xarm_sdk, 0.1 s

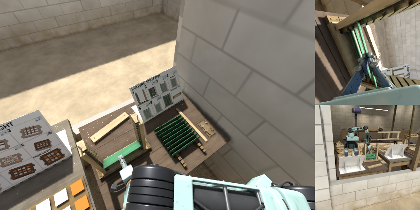R 525 313 142, 86 0 -50, 50 0 86, 4. Base. Camera 225 285 948, 50 -34 -79, -55 -83 1
arm.set_servo_cartesian([525.1, 313.1, 141.9, 120.2, -0.3, 90.2])
arm.set_gripper_position(25)
base.move(0.0, 0.0, 0.0)

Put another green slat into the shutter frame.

arm.set_servo_cartesian([540.4, 312.7, 132.9, 120.2, -0.3, 90.3])
arm.set_gripper_position(0)
base.move(0.0, -0.1, 0.0)
